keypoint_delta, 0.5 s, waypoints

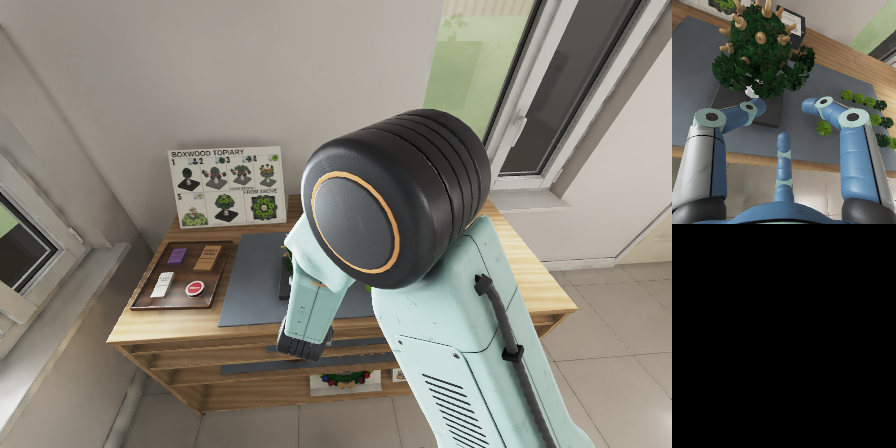R -45 574 430, 4 52 85, 99 12 -11, 48, tips 0 -32 147, 28 16 147, -27 16 147. Base. Head -20 42. Camera 1526, 0 67 74, 100 0 0

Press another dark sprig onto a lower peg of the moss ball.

R665467588475585409468598388t500499500i500501500m499500501 B500500500 E501500
